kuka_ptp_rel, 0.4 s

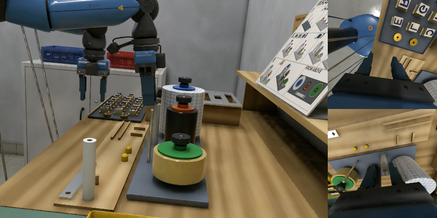R joints -21 1 98 -3 -91 21, 450 -86 136, 14 0 -99, 0 100 0, 38. L joints -34 -24 111 0 -87 -51, 247 106 83, -1 1 -100, 99 10 -1, 52. Torso joints 843. Base. Camera 525 -860 303, -5 97 -24, 99 7 8

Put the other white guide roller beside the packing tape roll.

R: PTP_REL {A1 5.29, A2 -6.71, A3 12.05, A4 0.69, A5 -5.13, A6 -5.42}
L: PTP_REL {A1 0.05, A2 0.09, A3 -0.08, A4 0.01, A5 -0.05, A6 -0.05}
